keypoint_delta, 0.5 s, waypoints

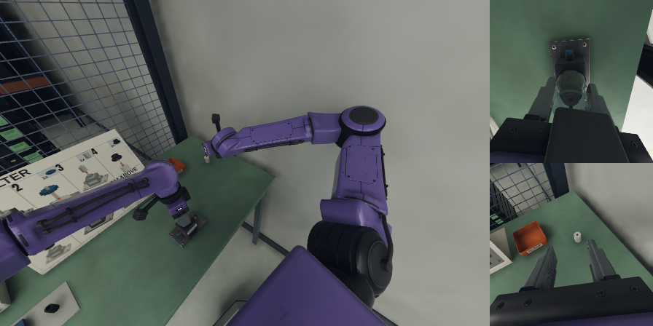R -139 412 526, -44 59 68, 84 0 54, 48. L -215 520 278, 0 100 0, 63 0 -78, 48. Base. Camera 611, 0 69 72, 100 0 0

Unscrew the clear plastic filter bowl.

R500500500 L499500500510500574490500426 B500500500
